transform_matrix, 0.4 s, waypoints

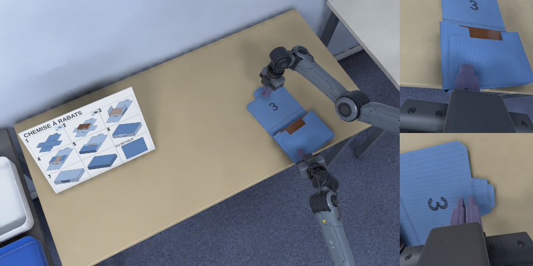R 562 -568 37, 11 16 -98, 68 -73 -4, 6. L 416 -299 55, 29 -75 -59, -87 -47 17, 0. Base. Camera 731 349 1520, 5 -42 -90, -99 -12 0
right matrix: 0.723 0.682 0.108 0.562 0.665 -0.730 0.157 -0.568 0.186 -0.042 -0.982 0.037; gripper: 0.006
left matrix: 0.404 -0.868 0.289 0.416 -0.462 -0.467 -0.754 -0.299 0.790 0.171 -0.589 0.055; gripper: 0.000
base: 0.000 0.000 0.000

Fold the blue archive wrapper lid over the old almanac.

right matrix: 0.728 0.685 0.034 0.568 0.679 -0.727 0.100 -0.574 0.093 -0.049 -0.994 0.033; gripper: 0.046
left matrix: 0.408 -0.867 0.287 0.414 -0.472 -0.469 -0.747 -0.297 0.782 0.169 -0.600 0.048
